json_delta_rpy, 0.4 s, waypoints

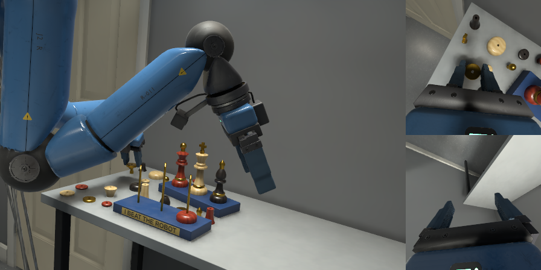R 376 -358 281, 41 -20 -89, 49 87 3, 94. L 542 434 71, 36 31 -88, 66 -75 0, 37. Base. Camera -95 -835 467, 58 79 -19, 81 -57 10

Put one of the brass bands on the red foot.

{"right": {"position": {"x": -0.2, "y": -0.5, "z": -0.1}}, "left": {"position": {"x": -13.0, "y": -139.5, "z": 63.3}, "rotation": {"roll": 0.1, "pitch": 0.2, "yaw": -5.6}, "grip": 0.00}, "base": {"forward": 0.0, "left": -0.2, "turn_left": 0.0}}
